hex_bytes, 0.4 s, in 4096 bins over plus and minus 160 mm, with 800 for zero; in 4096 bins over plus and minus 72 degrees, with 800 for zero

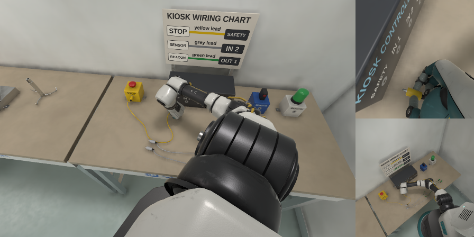R -32 693 577, -40 79 47, 86 50 -11, 2, tips 18 34 106, 19 58 108, 7 45 63, -10 43 56, -22 42 50. Base. Head -57 53. Camera 727, 0 80 60, 100 0 0

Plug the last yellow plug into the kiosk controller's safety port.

9318138677F17D582CFFF800800800800800800800800800800800800800800800800800800800800
